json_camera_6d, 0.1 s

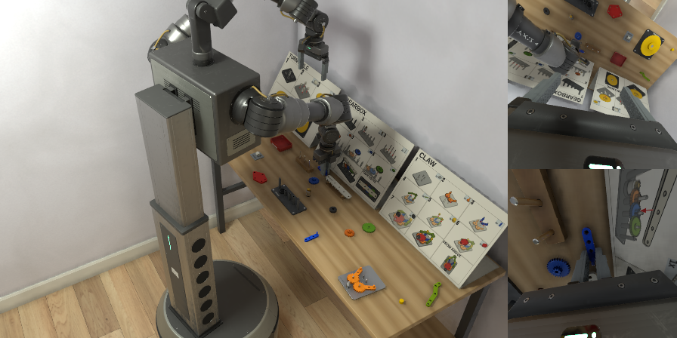R 306 10 2224, 2 77 64, 85 -35 39, 13. L 224 -374 1989, 2 77 64, -66 -47 59, 110. Base. Camera 1449, -2 -77 -64
{"right": {"position": [0.306, 0.010, 2.224], "rotation": [-0.524, -0.536, 0.662, 0.851, -0.347, 0.394], "gripper": 0.013}, "left": {"position": [0.224, -0.374, 1.989], "rotation": [-0.754, 0.432, -0.495, -0.656, -0.472, 0.589], "gripper": 0.110}, "base": [0.000, 0.000, 0.000]}

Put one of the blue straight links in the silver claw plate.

{"right": {"position": [0.306, 0.005, 2.220], "rotation": [-0.524, -0.536, 0.662, 0.851, -0.347, 0.394], "gripper": 0.000}, "left": {"position": [0.224, -0.374, 1.989], "rotation": [-0.754, 0.432, -0.494, -0.656, -0.472, 0.589], "gripper": 0.110}, "base": [0.000, 0.000, 0.000]}
